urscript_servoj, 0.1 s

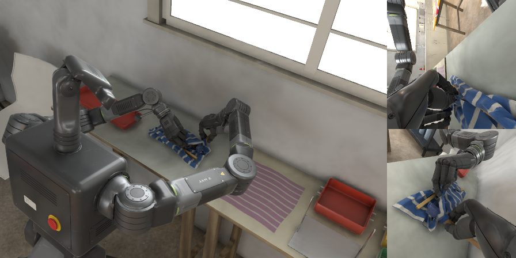R joints 90 26 -77 61 109 -72 -68, 619 -94 823, 11 1 -99, -10 99 0, 0, tips 19 41 124, 25 57 126, 7 54 125, -10 41 60, -22 40 54. L joints 64 20 -47 86 90 -75 -102, 537 -30 820, 45 -47 -75, 72 69 0, 0, tips 14 -40 125, 24 -49 125, 7 -51 128, -10 -43 56, -22 -41 51. Torso joints 179. Base. Camera -319 -608 1757, 65 41 -64, 58 -81 7
servoj([1.5747, 0.4487, -1.3376, 1.0582, 1.8997, -1.2618, -1.1931]) # right
rq_move(255) # right
set_thumb([0.019, 0.041, 0.124]) # right
set_index([0.025, 0.057, 0.126]) # right
set_middle([0.007, 0.054, 0.125]) # right
set_ring([-0.010, 0.041, 0.060]) # right
set_little([-0.022, 0.040, 0.054]) # right
servoj([1.1107, 0.3430, -0.8154, 1.5089, 1.5738, -1.3129, -1.7832]) # left
rq_move(255) # left
set_thumb([0.014, -0.040, 0.125]) # left
set_index([0.024, -0.049, 0.125]) # left
set_middle([0.007, -0.051, 0.128]) # left
set_ring([-0.010, -0.043, 0.056]) # left
set_little([-0.022, -0.041, 0.051]) # left
set_torso([0.179])
set_base([0.000, 0.000, 0.0000])

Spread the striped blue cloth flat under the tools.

servoj([1.5732, 0.4529, -1.3370, 1.0644, 1.8979, -1.2588, -1.1910]) # right
set_thumb([0.023, 0.079, 0.101]) # right
set_index([0.019, 0.034, 0.116]) # right
set_middle([0.004, 0.034, 0.113]) # right
set_ring([-0.010, 0.042, 0.058]) # right
set_little([-0.022, 0.041, 0.052]) # right
set_thumb([0.021, -0.083, 0.099]) # left
set_index([0.016, -0.028, 0.115]) # left
set_middle([0.003, -0.027, 0.111]) # left
set_ring([-0.010, -0.042, 0.056]) # left
set_little([-0.021, -0.041, 0.052]) # left
set_base([0.000, 0.000, -0.0001])
